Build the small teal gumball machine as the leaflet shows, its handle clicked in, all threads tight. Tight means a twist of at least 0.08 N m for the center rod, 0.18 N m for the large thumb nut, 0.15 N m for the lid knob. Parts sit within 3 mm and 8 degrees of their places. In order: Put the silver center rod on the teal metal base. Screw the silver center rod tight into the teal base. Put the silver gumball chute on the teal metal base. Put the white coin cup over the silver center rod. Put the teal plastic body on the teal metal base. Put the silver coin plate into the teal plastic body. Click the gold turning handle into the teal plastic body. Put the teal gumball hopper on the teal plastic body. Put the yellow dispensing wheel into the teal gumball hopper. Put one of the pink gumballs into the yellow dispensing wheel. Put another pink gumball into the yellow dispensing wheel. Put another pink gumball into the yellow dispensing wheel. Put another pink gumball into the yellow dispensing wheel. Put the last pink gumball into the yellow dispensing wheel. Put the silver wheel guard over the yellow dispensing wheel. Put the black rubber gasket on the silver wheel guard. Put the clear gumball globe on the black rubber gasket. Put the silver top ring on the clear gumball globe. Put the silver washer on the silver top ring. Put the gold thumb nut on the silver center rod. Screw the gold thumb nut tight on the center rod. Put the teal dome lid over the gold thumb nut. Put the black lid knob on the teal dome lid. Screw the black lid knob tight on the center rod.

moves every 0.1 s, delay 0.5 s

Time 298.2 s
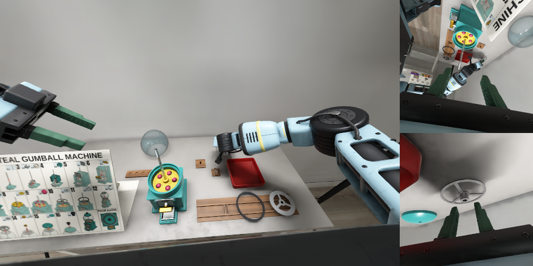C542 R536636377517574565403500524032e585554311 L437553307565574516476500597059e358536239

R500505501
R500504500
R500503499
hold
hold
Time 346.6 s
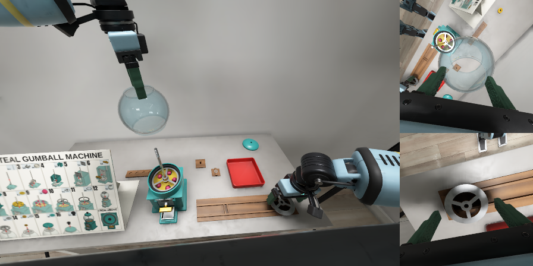C542 R581635302500600500400500493107e641550263 L461539335500600500452500588079e406503284

L510497476
L508500478e497494493
L507504482
L505508487
L503516492
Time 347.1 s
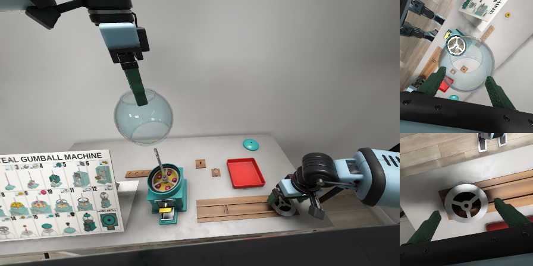C542 R582635301500600500400500493107e641550262 L467536319500600500452500588079e404498279

L502518496
L501520497
L501521498e495506502
L501521498
L501520499
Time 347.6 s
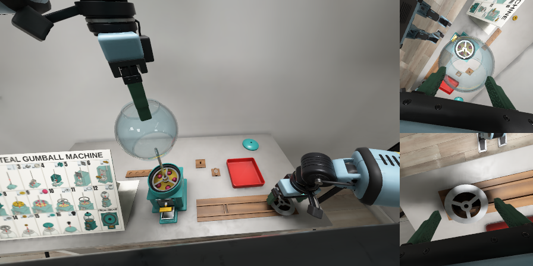C542 R581635302500600500400500493107e641550263 L470541312500600500452500588079e402498278

L501519499
L500520499
L500520500e498505502
L500519500
L500518500
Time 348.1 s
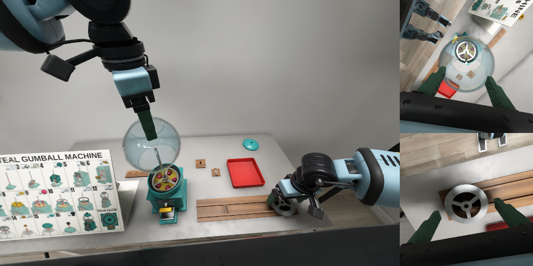C542 R581635301500600500400500493107e641550263 L471553311500600500452500588079e400502279

L500521500
L500516500
L500514500
L500513500
L500511499
